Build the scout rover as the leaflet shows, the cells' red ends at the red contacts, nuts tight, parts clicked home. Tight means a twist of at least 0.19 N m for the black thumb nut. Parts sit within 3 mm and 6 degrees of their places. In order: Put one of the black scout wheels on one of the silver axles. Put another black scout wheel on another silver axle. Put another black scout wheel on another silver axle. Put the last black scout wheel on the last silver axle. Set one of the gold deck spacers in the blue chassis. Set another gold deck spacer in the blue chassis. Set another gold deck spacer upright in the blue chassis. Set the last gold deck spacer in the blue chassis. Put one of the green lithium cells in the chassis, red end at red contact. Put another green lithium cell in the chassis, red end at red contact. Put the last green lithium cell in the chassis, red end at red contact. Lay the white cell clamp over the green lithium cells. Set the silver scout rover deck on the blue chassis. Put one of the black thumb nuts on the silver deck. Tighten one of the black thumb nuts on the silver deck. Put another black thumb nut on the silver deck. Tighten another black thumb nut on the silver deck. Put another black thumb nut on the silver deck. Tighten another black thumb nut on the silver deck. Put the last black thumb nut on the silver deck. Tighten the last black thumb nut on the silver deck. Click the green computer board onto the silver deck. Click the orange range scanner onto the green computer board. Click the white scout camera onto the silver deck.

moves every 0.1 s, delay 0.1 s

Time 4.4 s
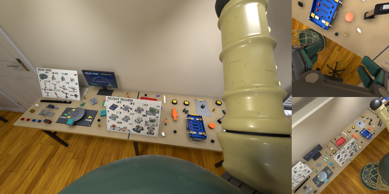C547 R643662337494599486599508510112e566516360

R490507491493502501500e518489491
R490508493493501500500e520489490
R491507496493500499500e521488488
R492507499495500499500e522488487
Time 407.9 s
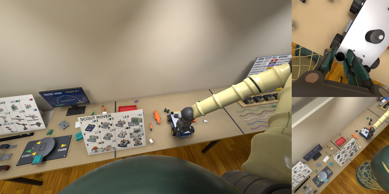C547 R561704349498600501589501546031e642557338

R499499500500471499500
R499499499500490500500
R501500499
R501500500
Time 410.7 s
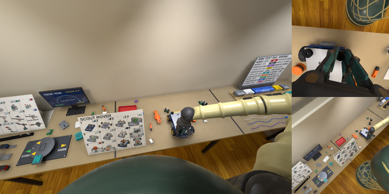C547 R561704349499600501401499514021e660584319

R500500500499553501500
R500500500499552501500
R499500500499551501500
R499500500499546501500e503507494
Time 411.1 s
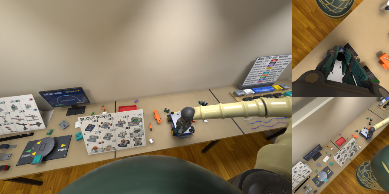C547 R561704349499600500441499580021e661587317

R499500500500527501500
R500500500500509500500
hold
hold
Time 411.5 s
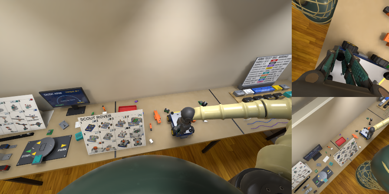C547 R561705349499600501471499596021e662589315

R499500500500488500515
R499500500500475500510
R500500500501462500500
R500500499501452500500
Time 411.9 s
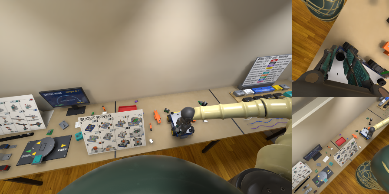C547 R561705349499600500448499585031e661589316

R499500499501448500500e498496503
R499500500501448500500
R500500500501448499500
R499500501501448499500
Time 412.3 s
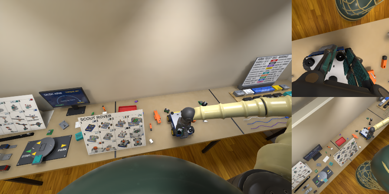C547 R561705349498600501403498524031e661586317

R499500501501447500500e497493505
R500500500500447500500
R500500499500448500500e497493505
R499500500501448500500
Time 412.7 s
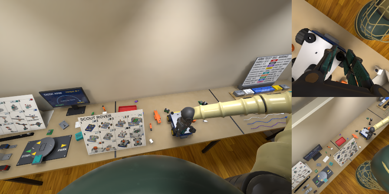C547 R561705349498600500415499447031e659583320

R499500500501448500500
R499500500501447499500e495491508
R499500500501447499500
R499500500501448500500
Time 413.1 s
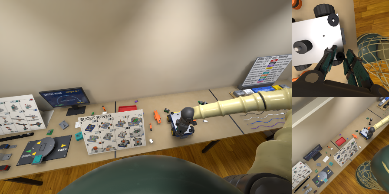C547 R561705349499600501479500402031e657579323

R499500500501448500500e494488508
R500500500501448500500
R500500500500447499500e492488510
R499501501500446499500
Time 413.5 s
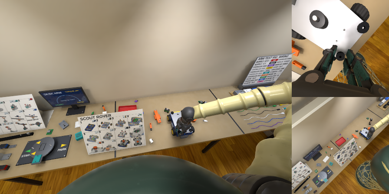C547 R561704349498600501555502417031e655573327

R499500500501446500500
R500500500501445500500e488482512
R500500500501445500500
R499500500501445500500
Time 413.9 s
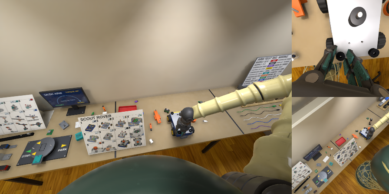C547 R561705349498600501599502485031e650566332

R499500501501445499500e477474520
R499500501501445499500
R499500500501452499500e472476520
R500500500500473500500
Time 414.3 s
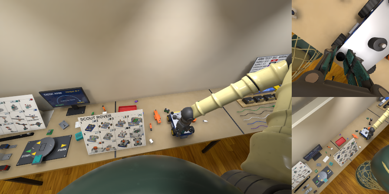C547 R561705349498600501578501562031e639555341

hold
hold
R500500500500512500484
R499500500500525500500e517515489
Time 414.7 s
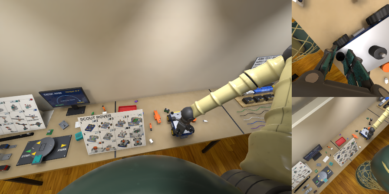C547 R561705349498600500570501571030e635551343

R499500499499539500500
R500500499499550500500e527526480
R500500499499554501500
R499500499499555501500e523525480
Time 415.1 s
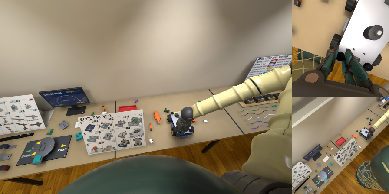C547 R561705349499600501599501516021e644560337

R499500500499555501490
R499500500499555501500
R499500500499554501500e514519485
R499501500499554501500
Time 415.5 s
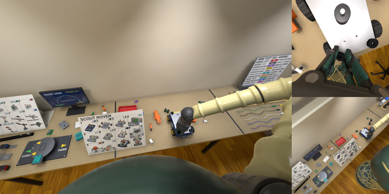C547 R561705349499600501578501438021e651569330

R500501499499553501500
R500501499499552501500e510515488
R499501499499552501500
R499501499499553501500
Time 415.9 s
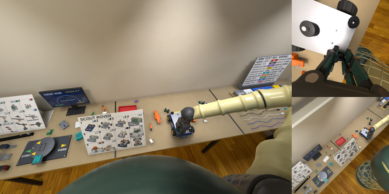C547 R561705349498600501509501400021e656576325

R499501500499553500500
R499501500499552500500e506512492
R499501500499552501500
R499501500499553501500
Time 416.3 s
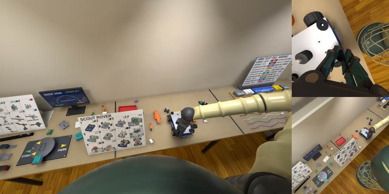C547 R561705349499600501435500424021e659581321

R499501500499553501500
R500501500499552501500
R500501500499552501500
R500501501499553501500e503509494
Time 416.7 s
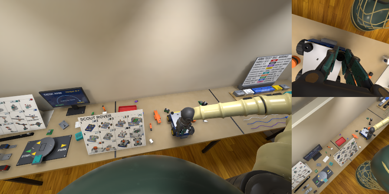C547 R561705349499600501400499493021e660584319

R499501501499553501500
R499501501499553501500
R499501501499552501500
R500501500500552501500e504507493
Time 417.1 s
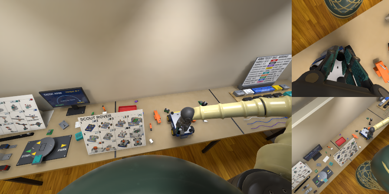C547 R561705349499600500426499567021e661587317

R500501500500548501500
R500501500500528501500
R500501500500509501500
hold
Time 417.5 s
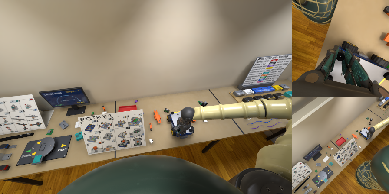C547 R561705349499600501472499596021e662589316

hold
R500501500500488500514
R500501500500474500510
R500501500501461500500e500499500
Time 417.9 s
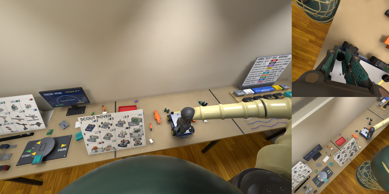C547 R561705349499600500461499592026e662589316

R500501500501453500500
R500501500501450500500
R499501501501449501500
R499501501500449500500
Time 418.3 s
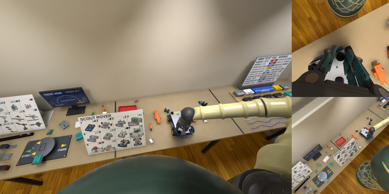C547 R561705349499600501411499545031e661587317

R500501501501448500500
R500501500501447500500e497495504
R500501500501447500500
R500501501500448500500
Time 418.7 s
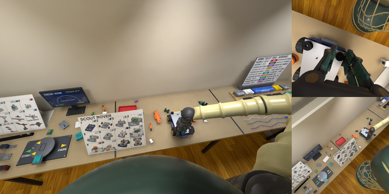C547 R561705349499600501405499468031e660584319

R499501501500448500500e496493506
R498501500501447500500
R499501499501447500500
R499501500501447500500
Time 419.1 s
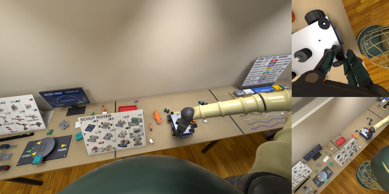C547 R561705349499600501457500410031e658581322

R499501501501447500500e496491505
R499500500501447500500
R499500499500447500500
R498500500500448500500
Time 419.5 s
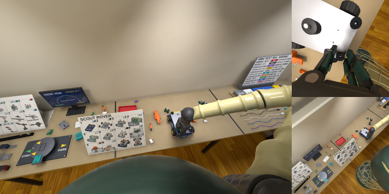C547 R561705349499600501535502406032e656576325

R499501501500448500500e490487511
R500501501500447500500
R501501500501450500500e489485511
R500500501501470500500
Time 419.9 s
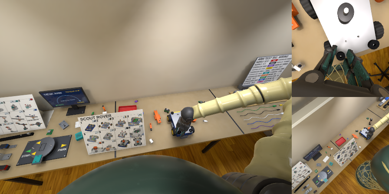C547 R561705349498600501591502459031e651569330

R499500500500490500500
R499500500
hold
R500500500500502500483
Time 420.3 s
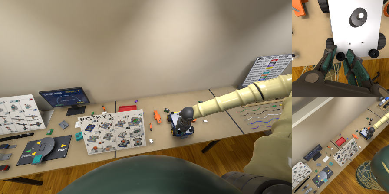C547 R561705349498600501597502476031e649566332

R500500499500511500500
R499500499500522500500
R499501500499534500500e510513491
R499501500499545501500
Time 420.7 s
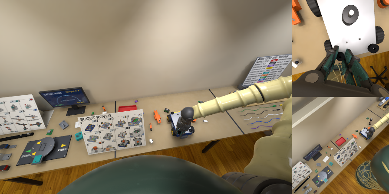C547 R561705349499600501589502454021e651568331

R499501499499550501500
R499501499499550501490e509515489
R499501499499551501500
R499501499499551501500
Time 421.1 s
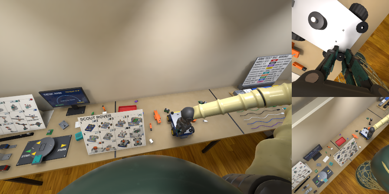C547 R561704349498600501535501406021e655574326

R499501499499551501500
R499501499499550500500
R499501500499550500500e506514491
R499501500499551501500
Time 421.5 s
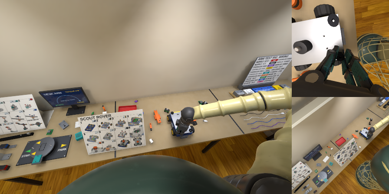C547 R561705349499600501461501408021e657578323

R499501500499551501500
R499501500499549501500
R499501500499541501500
R499501500499531501500
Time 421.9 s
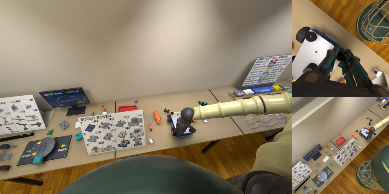C547 R561705349499600501409500458021e659584320

R499501500500526501500
R499501500500524501500
R499501500500515501500
hold
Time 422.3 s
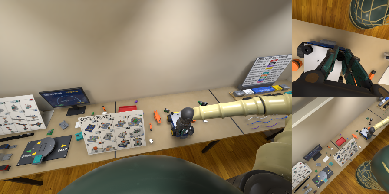C547 R561705349499600501400500494021e660585319

hold
R500501500500506501500e503505495
R500501500500511501500
R500500500500499500500
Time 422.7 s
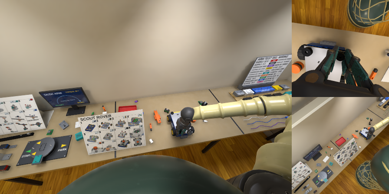C547 R561705349499600501400499500021e660585319

hold
R499500500
hold
hold
R499500500500505500500
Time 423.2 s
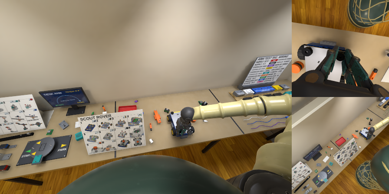C547 R561705349500600501400500497021e660585319

R500500500500510500500
R500500500500510500500
R500500500500507500500
R500500500500504501500
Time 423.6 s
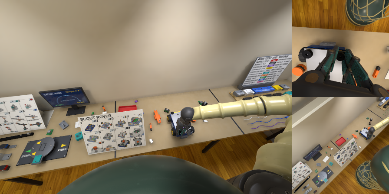C547 R561705349500600501400500507021e660585319

hold
hold
R500499500500501500515
R500498500500501500509
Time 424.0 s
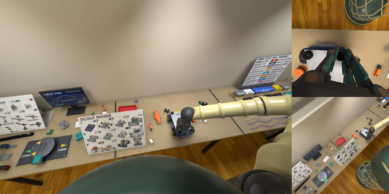C547 R561705349500600500400500510021e660586318

hold
hold
hold
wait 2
R499488499
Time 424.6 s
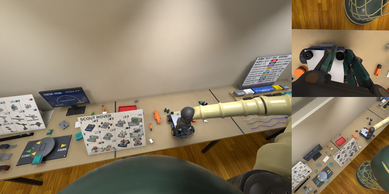C547 R561704349500600500401500510030e660585318

R499474499
R499457499
R500447500500499500532
R505449507
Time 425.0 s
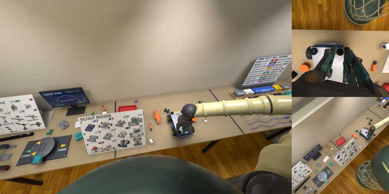C547 R561694349499600501401499510030e663582314

R513458516500498500500
R526471530499498499500
R537482541499498499500
R541491546499497500500
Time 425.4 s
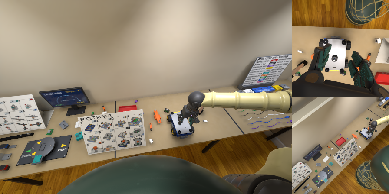C547 R568675356499600501400499508062e669576305

R541497548500497500500
R540500549501497499500
R540500550501497499500
R540500549500497499500
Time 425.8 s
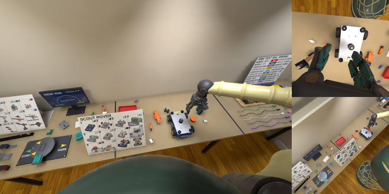C547 R585673377499600500400499503062e670575301

R540499548500497499500e496501510
R540499548501497499500
R540501549501497499500
R539501551501497499500
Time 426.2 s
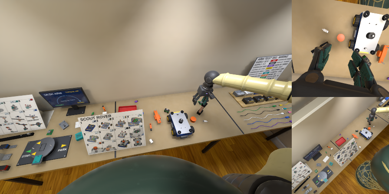C547 R603673398499600499400499499062e668575305

R539502552501497499500
R539504550501497499500
R538506548501497499500
R536516545501497499500
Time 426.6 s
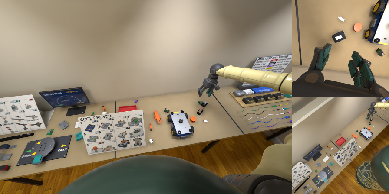C547 R621674420499600499400499494062e662574315

R531529539501497499500
R522544526501497499500
R512554514e483527520
R504558505501498499500e484528517
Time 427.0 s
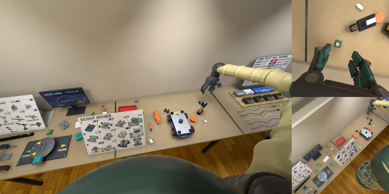C547 R634686437499600499401499489062e653579329

R500556500501498499500e485524514
R498544499e489521509
R497529498e493514505
R498514498
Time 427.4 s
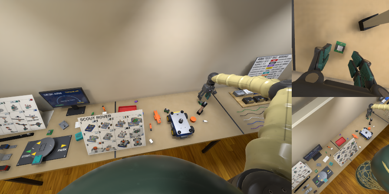C548 R635709438499600499401499487062e646590335

hold
hold
hold
R499507500501500500490
